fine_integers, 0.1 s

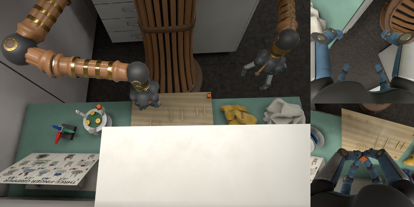R 529 -80 223, 1 1 -100, 55 84 1, 16, tips 0 -16 178, 16 0 178, 0 20 178, -15 0 178. L 340 500 109, 0 0 -100, -1 -100 0, 150, tips 0 85 179, 85 0 179, 0 -84 179, -84 0 179. Base. Camera 861 50 1125, -33 -10 -94, -1 99 -10
52887,-7988,22313,8955,30068,102,1647,0,-1628,17821,1632,50,17807,-29,1979,17800,-1491,-21,17812,34040,50011,10868,31395,-105,14,14967,0,8491,17915,8460,42,17920,6,-8437,17941,-8435,0,17921,0,0,0

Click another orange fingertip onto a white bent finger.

54740,-12601,23656,10931,29495,22,169,0,240,16718,-1145,29,16014,-12,-817,16097,1104,-27,16114,34044,49994,10877,31413,-108,9,15016,0,8507,17913,8448,34,17917,6,-8474,17939,-8473,0,17919,2,0,-2
